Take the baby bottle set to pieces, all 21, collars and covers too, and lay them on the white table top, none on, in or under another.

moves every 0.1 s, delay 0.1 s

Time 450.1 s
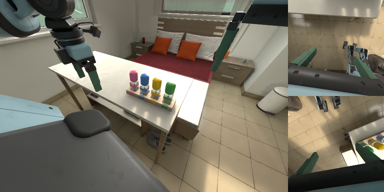C543 R549528288500600500427500568110e587504229 L452554324500600500574500432110e379511301 E542543

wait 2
B500502500
B501505501
B502508502
B502511502
B502513502
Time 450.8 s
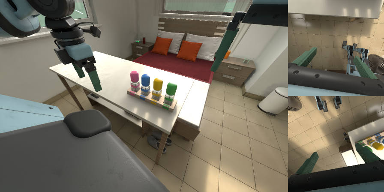C543 R549528288500600500427500568110e587504228 L452554324500600500574500432110e380511301 E542543

B503515503
B503518503
B504520504
B504522504
B504524505
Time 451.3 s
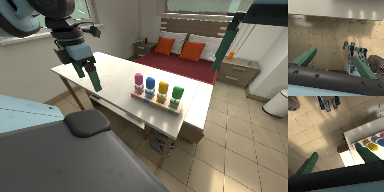C543 R549528288500600500427500568110e587504227 L452554324500600500574500432110e380511301 E542543

B505527505
B505529505
B505530505
B506531506
B506533506
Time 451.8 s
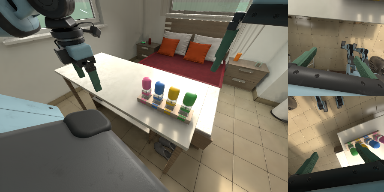C543 R549528288500600500427500568110e588504227 L452554324500600500574500432110e380511300 E542543

B506535506
B506536506
B507537507
B507538507
B507539507
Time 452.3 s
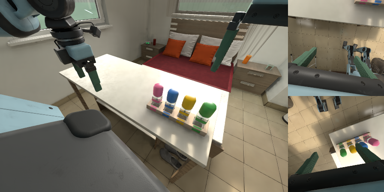C543 R549528288500600500427500568110e588504227 L452554324500600500574500432110e381511300 E542543

B507539507
B507540508
B507540508
B507540507
B507540507
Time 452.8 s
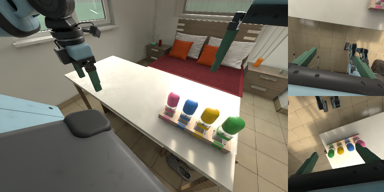C543 R549528288500600500427500568110e588504226 L452554324500600500574500432110e381511300 E542543

B507540508
B507540508
B507540507
B507539507
B507537507
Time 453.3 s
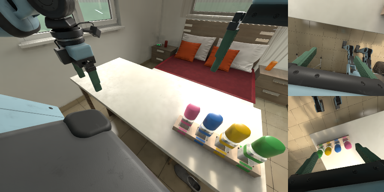C543 R549528288500600500427500568110e588504226 L452554324500600500574500432110e381511300 E542543

B507536507
B506536506
B506535506
B506533506
B506531506
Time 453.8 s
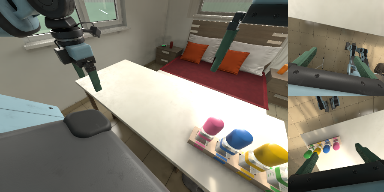C543 R549528288500600500427500568110e588504227 L452554324500600500574500432110e381511300 E542543

B505529505
B505527505
B504526505
B504524505
B504521504
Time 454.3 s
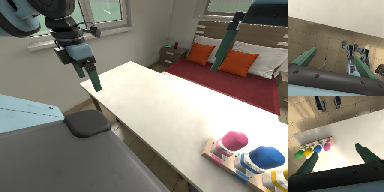C543 R549528288500600500427500568110e587504227 L452554324500600500574500432110e380511300 E542543

B504519503
B503517503
B502515503
B502512502
B502509502
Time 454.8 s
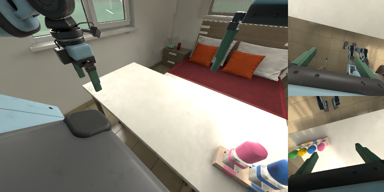C543 R549528288500600500427500568110e587504228 L452554324500600500574500432110e380511301 E542543

B502507501
B501505501
hold
hold
hold
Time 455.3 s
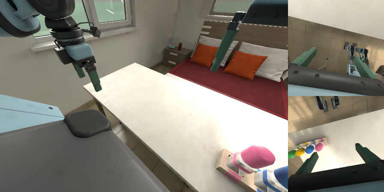C543 R549528288500600500427500568110e587504228 L452554324500600500574500432110e379511301 E542543

hold
hold
hold
hold
hold
E493501
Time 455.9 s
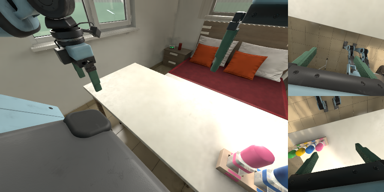C543 R549528288500600500427500568110e587504229 L452554324500600500574500432110e379511301 E542543

E471504
E439509
E406513
E385516
E380517
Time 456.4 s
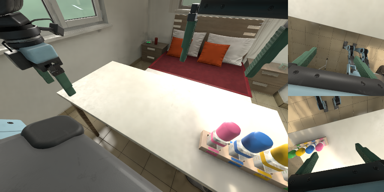C545 R531527299500600500411500546110e583503252 L428553308500600500589500455110e364510267 E527545

E394515
E425510
hold
hold
hold
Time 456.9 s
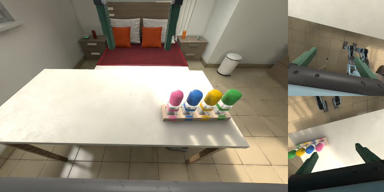C549 R497526307500600500400500502110e565502287 L401552270500600500600500498110e361509205 E501549

hold
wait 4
R499501500500500501500
R497503500499500502500
R495506500499499503500
R492509500498499505500e503505502
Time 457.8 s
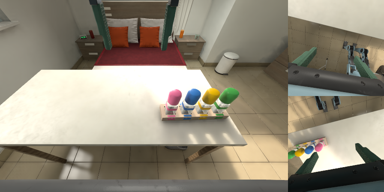C549 R496526307499600500400499501110e564503288 L400552269500600500600500499110e361509203 E500549

R490511500497499507500e504505503
R488512499497499508500e505507504
R485513498497499509500e505509505
R483516498496499510500e506512506
R482516497495499512500e507514506
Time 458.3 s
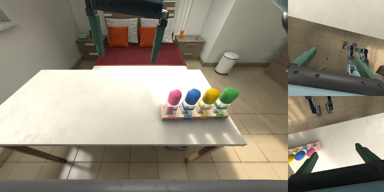C549 R490532306486599495401486499110e566506290 L400552269500600500600500499110e361509203 E500549

R481517496494500513500e508515506
R480517495493500514500e509517506
R478515493493500516500e510517506
R477515492492501517500e510519506
R477514492491502518500e511520505
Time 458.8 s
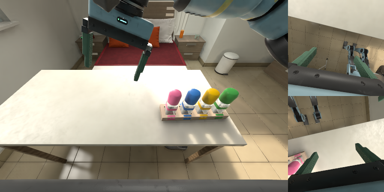C549 R479542304462591484408462502110e571515294 L400552269500600500600500499110e361509203 E500549

R477513491490503518500e511522505
R478510491490504519500e511523505
R479508491489505519500e511523504
R481508492488506519500e513526503
R482505492487507520500e513527502
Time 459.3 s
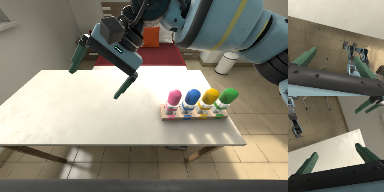C549 R466548299433569473426435517110e576526296 L400552269500600500600500499110e361509203 E500549

R484502494486509520500e513526501
R487501497486510519500e513527500
R490502499485511519500e513529499
R493499501485512519500e513527497
R497501505484514517500e513527496
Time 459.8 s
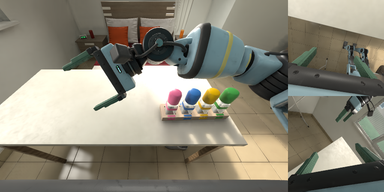C549 R458549296409533473458421545110e583540296 L400552269500600500600500499110e362508203 E500549

R500502508484515516500e513527495
R503504510484516515500e513528494
R507506512484516514500e513527493
R510509514483517513500e513526492
R513511515483518512500e512524491
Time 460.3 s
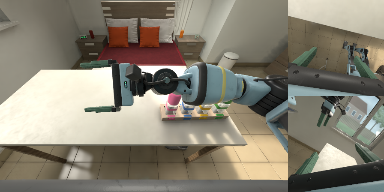C549 R459550301400499496498433574110e590554293 L400552269500600500600500499110e362508203 E500549

R516515516484519510500e512523490
R519517515484518509500
R522520515484518507500
R524523514485518505500
R524524511485518504500
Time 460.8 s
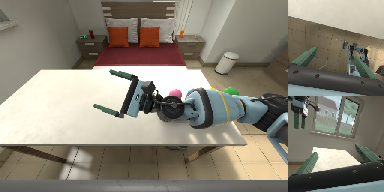C549 R469559309407486533536461585110e597567288 L400552269500600500600500499110e361509203 E500549

R525526509485518503500
R526527507486517502500
R526527506488516501500
R525526503488514500500
R525525501489513500500e507510490
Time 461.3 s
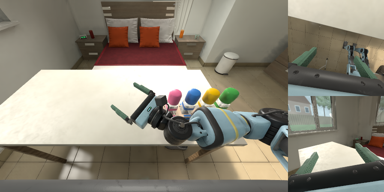C549 R482573314423494563563485576110e602576281 L400552269500600500600500499110e361509203 E500549

R524524499490513499500e506509491
R522523498491512499500e505509491
R520520497492510499500
R518518497492509498500
R515515497493507498500
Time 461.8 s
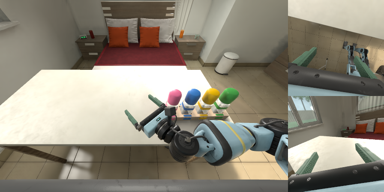C549 R495586313439508579579497561110e606582276 L400552269500600500600500499110e361509203 E500549

R513512497495506499500
R510509497496505499500
R507507498497503499500
R504504499
hold
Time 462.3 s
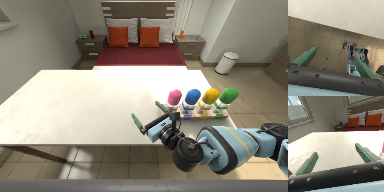C549 R501592311447517583585500553110e607584273 L400552269500600500600500499110e361509203 E500549

hold
hold
R511506498500507500487
R523511496500514500475
R528513495500517500500e497517489
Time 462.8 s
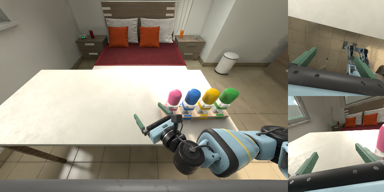C549 R505594311454517587588500547110e607585272 L400552269500600500600500499110e362509203 E500549

R528513496500517500464e497516490
R528513497500517500500e498515489
R529512499500516499474
R530512504500514499500
R531512508500512500500
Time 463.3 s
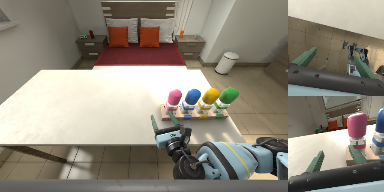C549 R520601309481518597598500519073e607593265 L400552269500600500600500499110e362509203 E500549

R531511510500511500500
R528509511501510500500
R517506507500506500500
R506502502500503500500
hold
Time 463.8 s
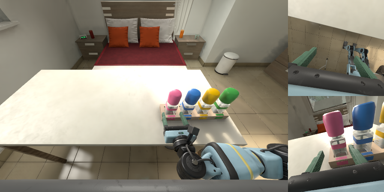C549 R533605313497517598600500503073e612593260 L400552269500600500600500499110e361509203 E500549

R500500500500500500500
hold
hold
R501505509
R503509517e502494504
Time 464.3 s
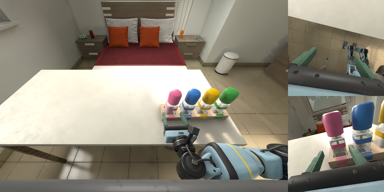C549 R533605314497517598600500503073e612593260 L400552269500600500600500499110e361509203 E500549

R504510521e502493505
R503508522e501495505
R502506522e499496505
R500504521e498496506
R499503521
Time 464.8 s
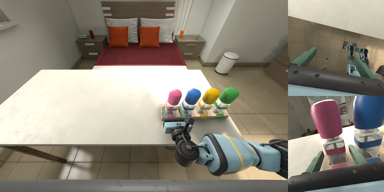C549 R535610325498517599600500502073e613591262 L400552269500600500600500499110e362509203 E500549

R499502520
R500501513
R500501504
hold
R500500499500500500467
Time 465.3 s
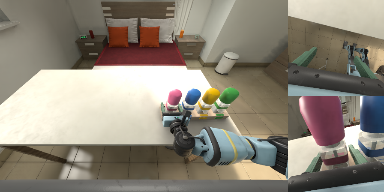C549 R535610332498517598600500503073e611589265 L400552269500600500600500499110e362508203 E500549

hold
hold
hold
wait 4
R500499500
R500497500
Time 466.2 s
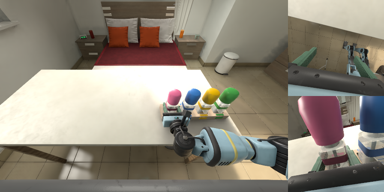C549 R535610332498517599600500503052e611589265 L400552269500600500600500499110e361508203 E500549

R500495500
R500494500
R500493500
R500493500
R500493500
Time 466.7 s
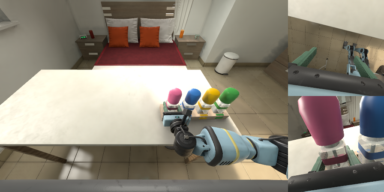C549 R535608332498517598600500503052e612589265 L400552269500600500600500499110e361508203 E500549

R500494500
R500494500
R500494500
R500495500
R500495500
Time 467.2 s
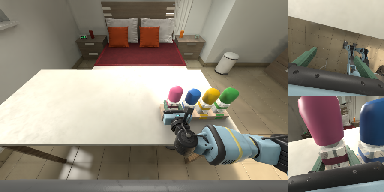C549 R535605332497517598600500503052e612588266 L400552269500600500600500499110e361508203 E500549

R500494500
R500494500
R500494500
R500494500
R500494500
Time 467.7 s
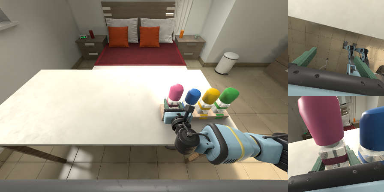C549 R535602332497517598600500503052e612587266 L400552269500600500600500499110e361508203 E500549

R500494500
R500494500
R500495500
hold
hold
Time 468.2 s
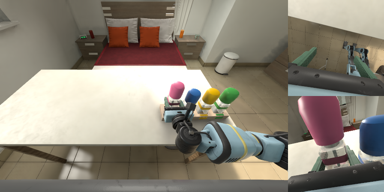C549 R535599332498517598600500503052e613586267 L400552269500600500600500499110e361508203 E500549

hold
R488500501 L511504512500500500497
R476500501500499501500e481505513 L523508524500500500494e509474528
R470501502499498501500 L528510530e517464534
R469501501499497500500 L530509531500500500497
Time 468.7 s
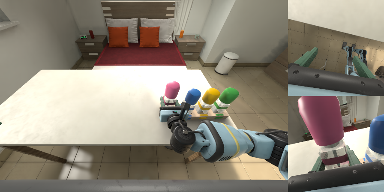C549 R528599332497517598600501503052e608587269 L407554275500600500600500499104e363504209 E500549

R468501501500497500500 L532510531
R467501501500497500500 L532510531501500499497
R467502502500497500500 L532510532
R467502503500496500500 L532510532501500499497e522487544
R466503504500495500500 L532510532e515501547
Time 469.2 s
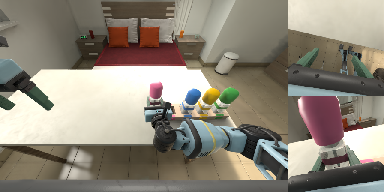C549 R511600333491518598600500509052e594591276 L424559292500600500600500499095e376487231 E500549

R465504505500494500500 L531510531500500500497e510511548
R464506505500493500500 L531510532e511515547
R464505506500493500500 L532509532501500499497e513517546
R465506507500493500500 L532509532e514520544
R465506507500493501500 L531509532501499499497e516522542
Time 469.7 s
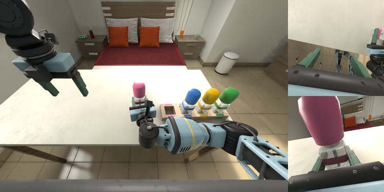C549 R492602337480517596598500520052e581593280 L441564309500600500600500499089e384492256 E500549

R465507506500493501500 L530511532e518525541
R465505505500493500500 L531510531500500500497e520527539
R471504504500494500500 L526508525e518523531
R480503503500496500500 L518506518e513517521
R486502502500497500500 L513504513e508515515
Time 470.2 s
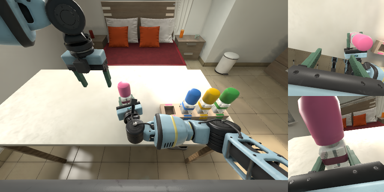C549 R474605340469517594595501531052e569592283 L456569324500600499600500499083e394504277 E500549

R486502502500497500500 L513504512e506523516
R487503503500497500500 L513504512501500500497e503540520
R489504502 L510504510500500500507e501554521
R494505501 Le500543514
R496506500500499500500 L500501501
